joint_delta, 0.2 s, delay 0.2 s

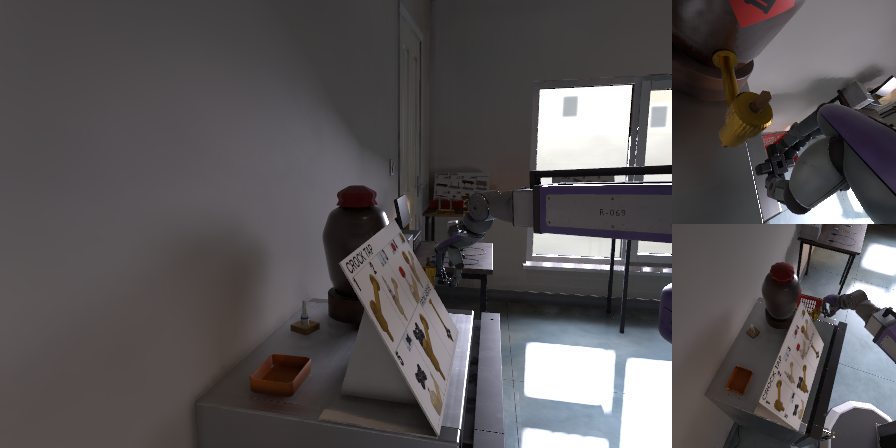R joints 53 86 37 -3 -49 5, 436 -495 972, 0 0 -100, 55 -83 0, 26, tips 15 27 121, 23 66 123, 7 68 123, -8 28 66, -17 31 57. Torso joints 711. Base. Camera 594 729 1324, 10 -98 -16, -99 -10 -2

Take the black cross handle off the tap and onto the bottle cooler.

R501433503495568505485t502520493i499490498m499489496r500500497l501500501 B500500500
